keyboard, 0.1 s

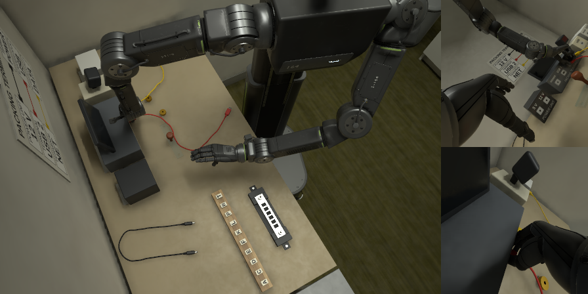R -341 1151 661, -5 99 -9, -34 7 94, 11, tips 12 25 105, 19 48 105, 5 50 104, -9 36 47, -18 35 43. L -48 1054 443, -72 67 -17, 69 72 -9, 81, tips 13 10 103, 18 -89 104, 3 -90 105, -11 -90 102, -24 -88 86. Base. Camera 1198, 1 91 42, 100 -1 0

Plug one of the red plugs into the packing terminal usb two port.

R> x11
